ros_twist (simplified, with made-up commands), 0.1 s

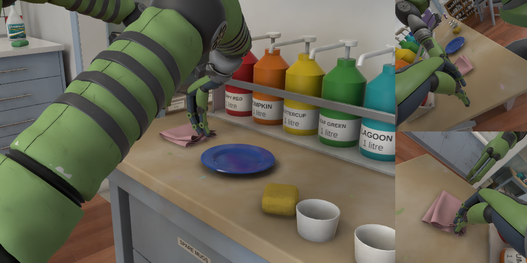R 687 145 879, 5 -4 -100, 0 100 -4, 1, tips 14 28 146, 24 44 144, 6 43 145. L 658 314 921, 0 0 -100, 3 100 0, 32, tips 15 -18 147, 23 -64 144, 6 -65 144. Camera 25 -624 1234, 60 72 -33, 77 -64 -1

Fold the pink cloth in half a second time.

right_twist: {linear: {x: -0.001, y: 0.004, z: -0.003}, angular: {x: 0.00, y: 0.00, z: 0.00}}
right_gripper: {position: 0.001}
right_thumb: {thumb_x: 0.004, thumb_y: 0.027, thumb_z: -0.002}
right_index: {index_x: 0.001, index_y: -0.012, index_z: 0.000}
right_middle: {middle_x: 0.002, middle_y: -0.008, middle_z: -0.012}
left_twist: {linear: {x: 0.000, y: 0.000, z: 0.000}, angular: {x: 0.00, y: 0.00, z: 0.00}}
left_gripper: {position: 0.032}
left_thumb: {thumb_x: 0.000, thumb_y: 0.000, thumb_z: 0.000}
left_index: {index_x: 0.000, index_y: 0.000, index_z: 0.000}
left_middle: {middle_x: 0.000, middle_y: 0.000, middle_z: 0.000}
